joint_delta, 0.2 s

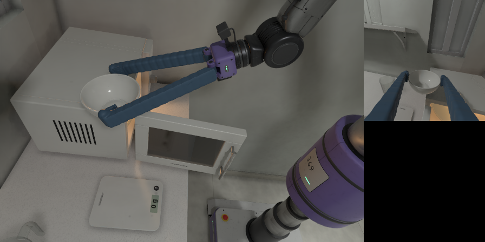R joints 6 26 140 -14 -52 4, 835 1 370, 90 11 -43, 12 -99 -1, 151. Torso joints 355. Camera 701 432 767, -9 -67 -74, -99 -3 14

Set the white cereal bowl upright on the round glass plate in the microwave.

R577491512378489529491
